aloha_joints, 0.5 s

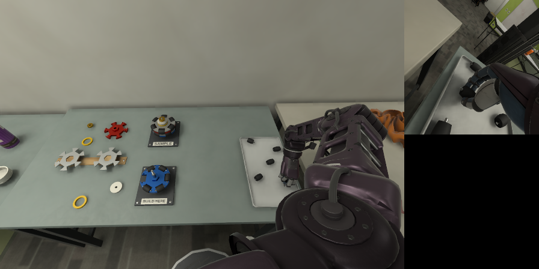R joints 60 72 -125 58 -47 70 5, 208 -500 25, 0 0 -100, -77 64 0, 18, tips 13 23 104, 20 53 105, 5 54 105, -8 34 50, -18 33 45. Torso joints 754. Base. Head -31 50. Camera 117 -43 690, 55 -33 -77, -51 -86 0
[1.054, 1.254, -2.181, 1.015, -0.829, 1.229, 0.094, 0.23, 0.013, 0.023, 0.104, 0.020, 0.053, 0.105, 0.005, 0.054, 0.105, -0.008, 0.034, 0.050, -0.018, 0.033, 0.045, 0.754, 0.000, 0.000, 0.000, -0.537, 0.874]

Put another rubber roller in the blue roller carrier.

[1.133, 1.318, -2.179, 1.103, -0.902, 1.258, 0.152, 0.04, 0.014, 0.038, 0.100, 0.019, 0.046, 0.103, 0.005, 0.047, 0.102, -0.008, 0.034, 0.048, -0.018, 0.034, 0.044, 0.754, 0.000, 0.000, 0.001, -0.536, 0.874]
